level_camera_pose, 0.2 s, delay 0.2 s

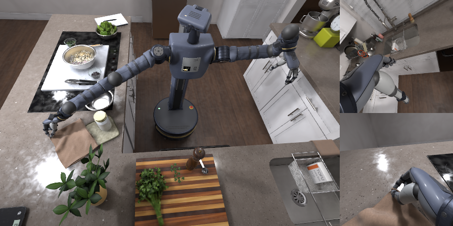R -635 929 395, -17 77 -62, -97 0 26, 0, tips 16 39 123, 16 55 123, 7 45 63, -10 43 56, -22 42 51. L 664 620 666, 0 100 0, -50 0 87, 96, tips 15 12 123, 21 -106 124, 4 -106 125, -13 -107 122, -28 -104 102. Camera 965, 6 85 53, 100 -7 0
R341732349483577438403500526000t500500500i500500500m500500500r500500500l500500500 L666655416500600500450500587096t500500500i500500500m500500500r500500500l500500500

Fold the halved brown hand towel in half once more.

R339733351t501513495i502488495m500500501r500500501l501499500
